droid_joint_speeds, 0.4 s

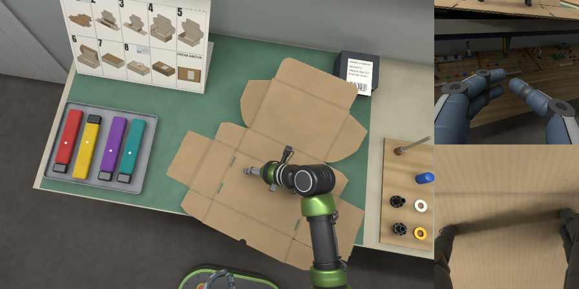R joints -17 16 80 34 -77 113, 569 -12 777, 5 -2 -100, -17 -99 1, 126, tips 0 -76 145, 12 74 147, -12 75 147. L joints -50 -42 95 156 -24 -57, 272 70 730, 89 -30 -34, -32 -95 0, 4, tips 0 11 145, 12 -10 146, -12 -10 147. Torso joints 605. Base. Camera 389 126 1760, 25 4 -97, 18 -98 1

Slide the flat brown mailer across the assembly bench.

[-0.03, -0.04, 0.06, 0.03, -0.08, -0.07, 0.07, 0.000, 0.000, 0.000, 0.000, 0.000, 0.000, 0.000, 0.000, 0.000, 0.05, 0.00, 0.00, -0.11, -0.02, 0.09, 0.97, 0.000, 0.000, 0.000, 0.000, 0.000, 0.000, 0.000, 0.000, 0.000, 0.000, 0.000, 0.000, 0.000]
